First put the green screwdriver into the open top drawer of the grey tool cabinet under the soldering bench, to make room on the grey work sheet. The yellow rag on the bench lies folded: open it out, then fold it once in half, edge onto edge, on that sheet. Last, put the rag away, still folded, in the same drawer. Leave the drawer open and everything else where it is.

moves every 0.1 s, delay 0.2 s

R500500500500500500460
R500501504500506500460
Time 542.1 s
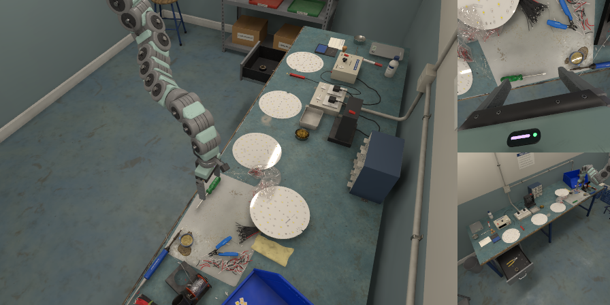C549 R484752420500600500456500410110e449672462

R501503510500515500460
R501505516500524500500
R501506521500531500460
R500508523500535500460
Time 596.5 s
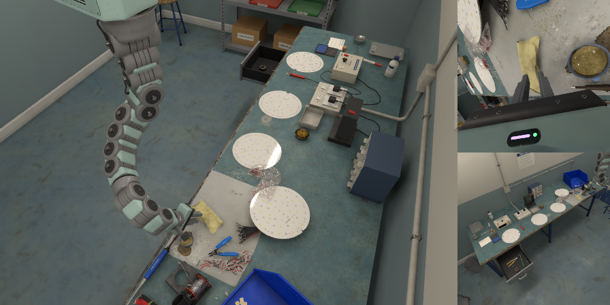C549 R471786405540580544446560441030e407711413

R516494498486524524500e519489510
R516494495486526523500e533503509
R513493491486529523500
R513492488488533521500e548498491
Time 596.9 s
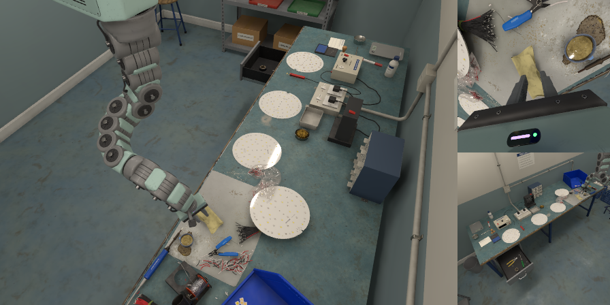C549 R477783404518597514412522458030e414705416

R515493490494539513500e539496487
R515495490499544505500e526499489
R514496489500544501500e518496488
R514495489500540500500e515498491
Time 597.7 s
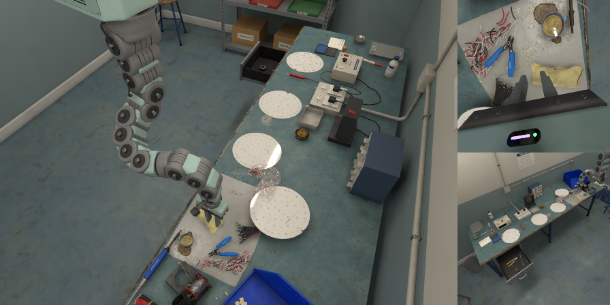C549 R488779395500600500417500556030e435702409

hold
hold
R501512504501504501500
R502525509502509502500
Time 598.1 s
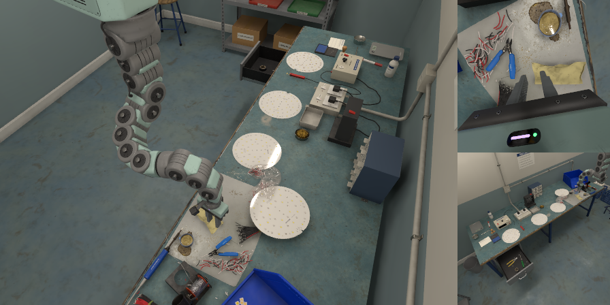C549 R488779395500600500419500559030e435702409

R503529512502511503500
R503527510501510503500
R502521506500506501500
R501516503500502500500
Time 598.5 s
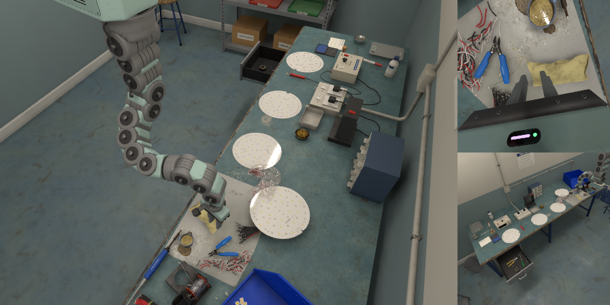C549 R489791399496600504428495570030e440709412

R499514501
R500513500500500500495
R499508501
R499502502499500499490
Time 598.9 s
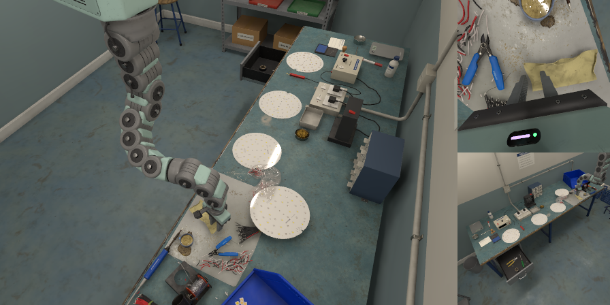C549 R489797400496600504430494571030e441713414

R498502503
R496503504500500500490e497498499
R497503503501500500494
R497503503500500500492
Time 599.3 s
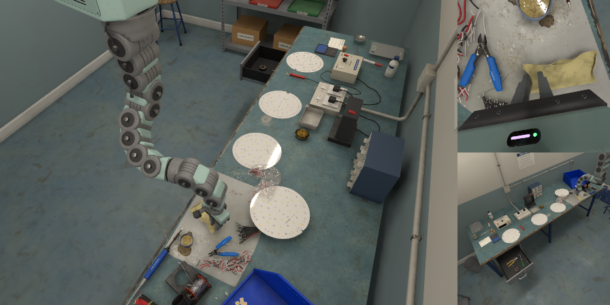C549 R488797401496600503430495571015e439712414

R497503503500500500500
R497503503
R497503504
R496503505500500500495
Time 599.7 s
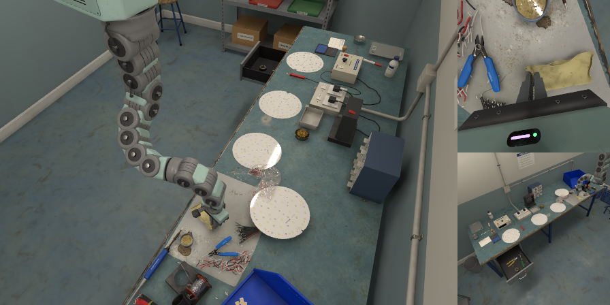C549 R487797402496600504430495571006e438712414

hold
hold
hold
R495490505
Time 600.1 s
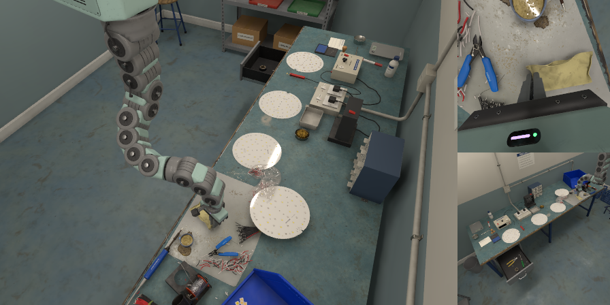C549 R487797403497600503430495571003e437712415

R492476507
R493463507e488478494
R493455507e490471489
R495450505501500500500e493472489
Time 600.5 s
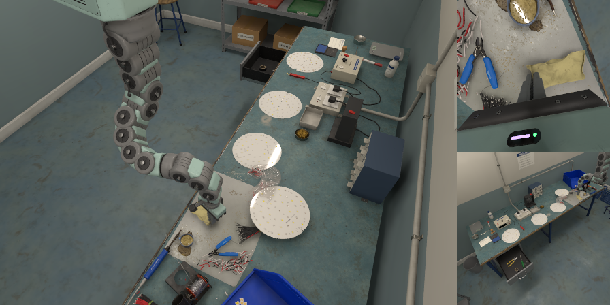C549 R485788405497600503430496571003e433707414

R499449501500500499500e496471487
R503450497499500499500e500469483
R504455495499500500500e504475484
R504464495499500500500e506481486
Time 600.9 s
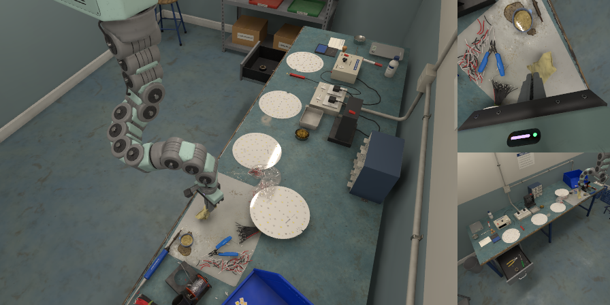C549 R484766406499600501430499571003e430694409

R503475496500500500500e504483488
R501486498e502489492
hold
hold
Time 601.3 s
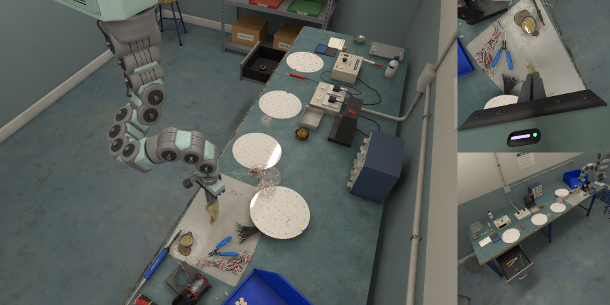C549 R486754404500600500430500571003e432687404

hold
hold
hold
hold
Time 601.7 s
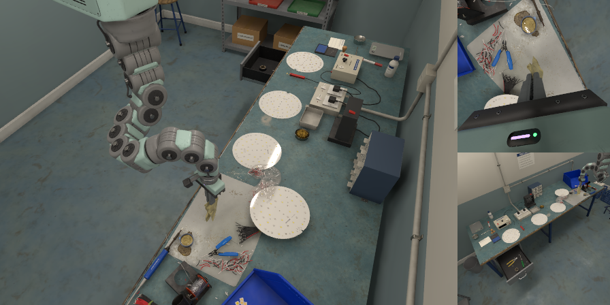C549 R485754404500600500430500571003e432687404

hold
hold
hold
hold
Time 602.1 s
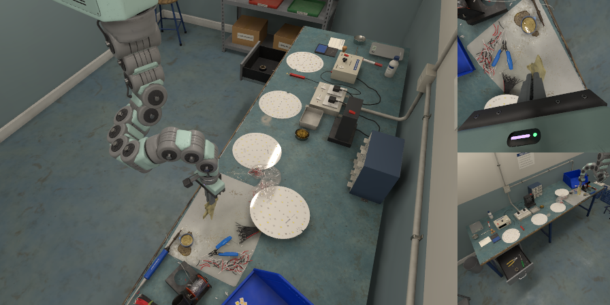C549 R485754404500600500430500571003e432687404

hold
hold
hold
hold
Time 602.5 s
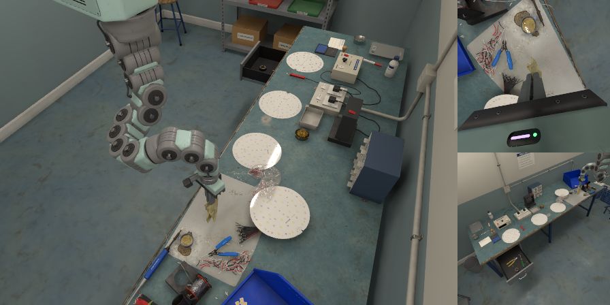C549 R485754404500600500430500571003e432687404

hold
hold
hold
hold
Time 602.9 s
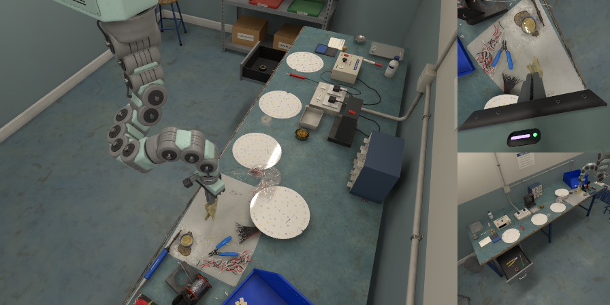C549 R485754404500600500430500571003e432687404

B500501500
B499504501
R500500500 B498507501
B498511502
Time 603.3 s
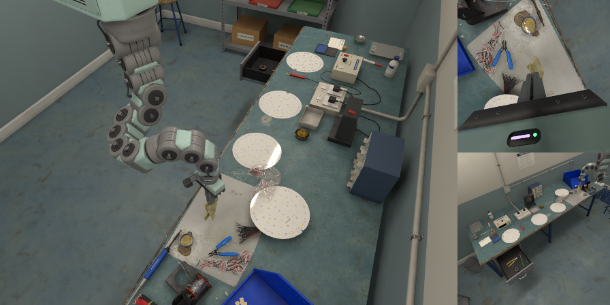C549 R486754405500600500430500571003e432687405

B497514503
B497517503
B496520503
B495524504
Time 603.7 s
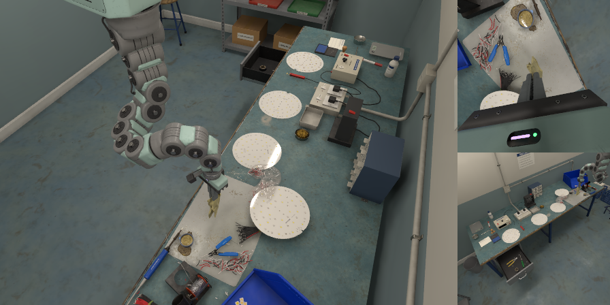C549 R489754411499600500429500570003e436687410

B494527505
B494530506
B493532506
B492535506
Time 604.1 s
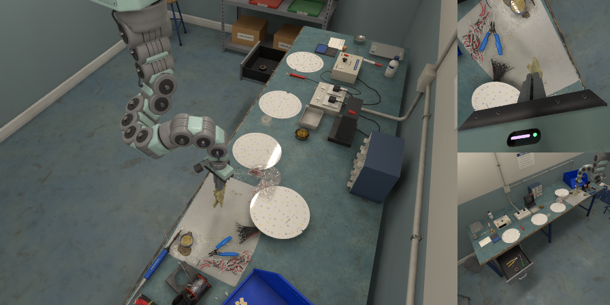C549 R495754423499600500428500569003e441687422

B492538507
B492542508
B491544508
B490547508
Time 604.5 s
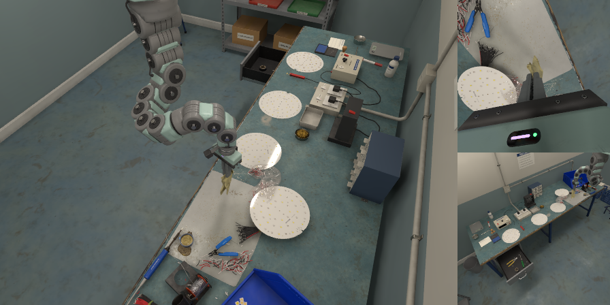C549 R503754441500600500427500568003e450687439

B489549509
B489552509
B489554510
B488556510
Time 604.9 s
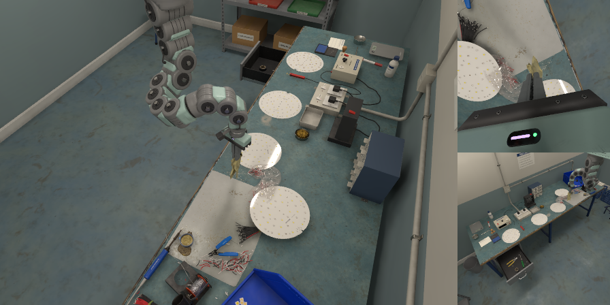C549 R513754464499600500425500566003e460687460

B487558510
B487560511
B487562512
B487563512
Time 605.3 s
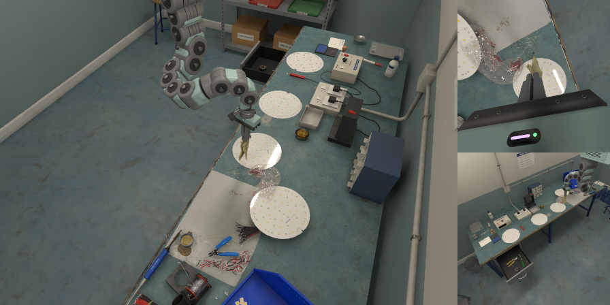C549 R524754492500600500423500563003e471687486

B486565511
B485566512
B485568512
B485569512
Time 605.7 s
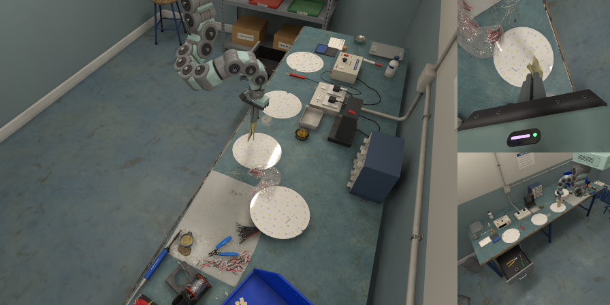C549 R535754523500600500420500560003e482687516

B485570513
B485571513
B485572513
B484572513
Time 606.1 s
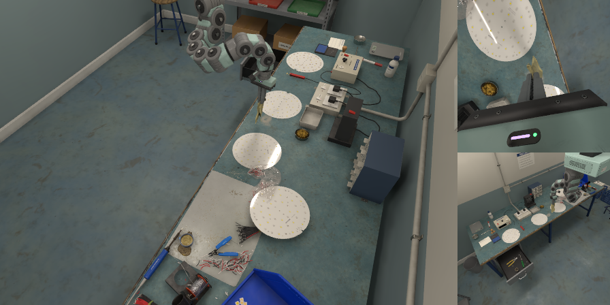C549 R546754558500600500418500557003e494687548

B484572513
B484572513
B484573513
B485573513
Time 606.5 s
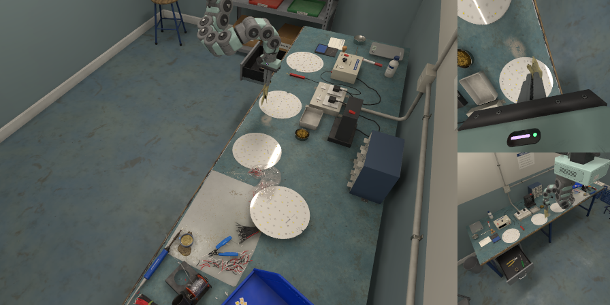C549 R556754594500600500416500554003e504687582

B485573513
B484572513
B484571513
B485571513
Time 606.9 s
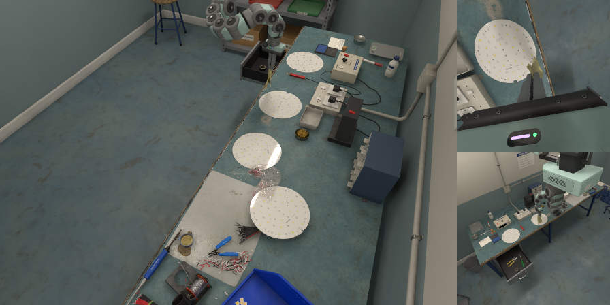C549 R564754631500600500414500550003e513687617

B485570513
B485569513
B485568512
B485567512
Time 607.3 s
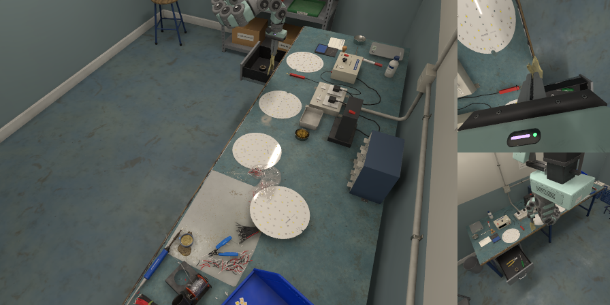C549 R571754666499600500412500547003e520687651

B486566512
B487564512
B487562511
B487560511
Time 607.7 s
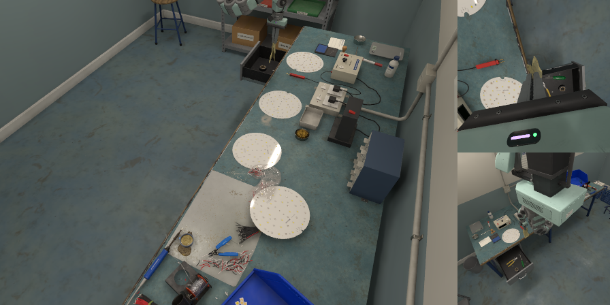C549 R576754700500600500410500544003e526687682

B487559511
B488557510
B488554509
B489552509
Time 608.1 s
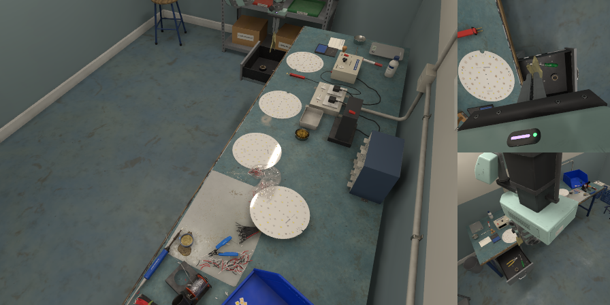C549 R579754731500600500409500540003e530687711

B490550509
B490547509
B490544508
B491542508
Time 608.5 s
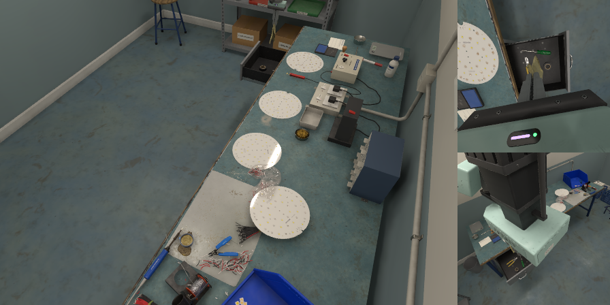C549 R581754756500600500407500538003e532687735

B492539507
B492536506
B493533506
B494531506
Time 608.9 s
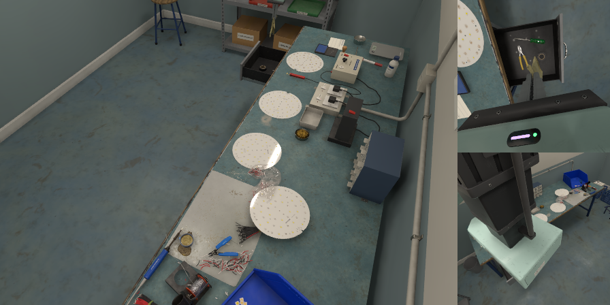C549 R582754777500600500407500536003e534687755

B494528505
B495524504
B496521504
B496518503
